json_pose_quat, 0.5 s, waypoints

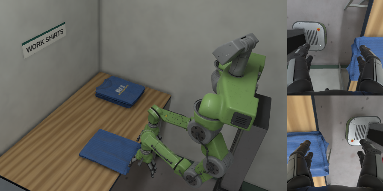R 399 -101 894, 4 0 -100, -100 0 -4, 126, tips 19 -72 147, 18 72 147, -18 73 146, -18 -73 147. L 357 112 893, 4 0 -100, 100 0 4, 126, tips 18 72 147, 18 -73 147, -18 -73 147, -18 73 147. Base. Camera 35 1124 2195, 27 -76 -59, -91 -40 9
{"right": {"position": [0.399, -0.101, 0.894], "rotation": [0.012, -0.708, 0.706, -0.014], "gripper": 0.126, "thumb": [0.019, -0.072, 0.147], "index": [0.018, 0.072, 0.147], "middle": [-0.018, 0.073, 0.146], "ring": [-0.018, -0.073, 0.147]}, "left": {"position": [0.357, 0.112, 0.893], "rotation": [0.015, 0.708, 0.706, 0.014], "gripper": 0.126, "thumb": [0.018, 0.072, 0.147], "index": [0.018, -0.073, 0.147], "middle": [-0.018, -0.073, 0.147], "ring": [-0.018, 0.073, 0.147]}, "base": [0.000, 0.000, 0.000]}

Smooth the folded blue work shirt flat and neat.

{"right": {"position": [0.420, -0.097, 0.883], "rotation": [0.054, -0.706, 0.704, -0.054], "thumb": [0.019, -0.074, 0.147], "index": [0.018, 0.074, 0.147], "middle": [-0.018, 0.074, 0.147], "ring": [-0.018, -0.074, 0.147]}, "left": {"position": [0.394, 0.110, 0.881], "rotation": [0.056, 0.706, 0.704, 0.057], "thumb": [0.018, 0.074, 0.147], "index": [0.018, -0.074, 0.147], "middle": [-0.018, -0.074, 0.147], "ring": [-0.018, 0.074, 0.147]}}
